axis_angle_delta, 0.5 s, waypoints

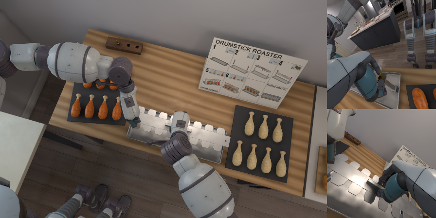R 572 -290 178, 4 -3 -100, 99 13 3, 6, tips 21 45 152, 33 71 154, 10 71 154. L 543 -79 162, 0 0 -100, 73 68 0, 8, tips 24 -39 133, 26 -79 136, 9 -54 93. Base. Camera 345 -316 1216, 26 11 -96, 40 -92 0

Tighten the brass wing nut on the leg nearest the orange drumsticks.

right position: 0.1 -0.2 -1.5; rotation: -0.68 0.14 -0.72 0.1; gripper: 0.0; thumb: 0.3 2.3 -0.8; index: -0.2 -1.1 -0.4; middle: -0.2 -1.3 -0.6
left position: 0.1 -0.2 -0.1; rotation: 0.02 0.00 -1.00 27.7; gripper: 0.6; thumb: 0.0 0.0 0.0; index: 0.1 0.3 0.0; middle: 0.0 0.0 0.1
base: 0.0 0.0 0.0
